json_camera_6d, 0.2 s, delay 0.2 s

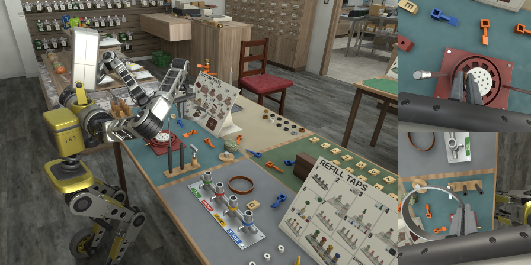R -72 -75 1218, 0 88 48, -79 30 -54, 3. L -223 -60 1586, 40 66 64, 51 42 -75, 8. Base. Camera 817, 0 -88 -48
{"right": {"position": [-0.072, -0.075, 1.218], "rotation": [0.615, 0.380, -0.690, -0.788, 0.296, -0.539], "gripper": 0.003}, "left": {"position": [-0.223, -0.060, 1.586], "rotation": [0.761, -0.627, 0.165, 0.508, 0.418, -0.753], "gripper": 0.008}, "base": [0.000, 0.000, 0.000]}

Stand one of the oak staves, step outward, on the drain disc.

{"right": {"position": [-0.072, -0.075, 1.218], "rotation": [0.616, 0.380, -0.690, -0.788, 0.298, -0.538], "gripper": 0.000}, "left": {"position": [-0.224, -0.055, 1.588], "rotation": [0.762, -0.627, 0.165, 0.507, 0.418, -0.753], "gripper": 0.000}, "base": [0.000, 0.000, 0.000]}
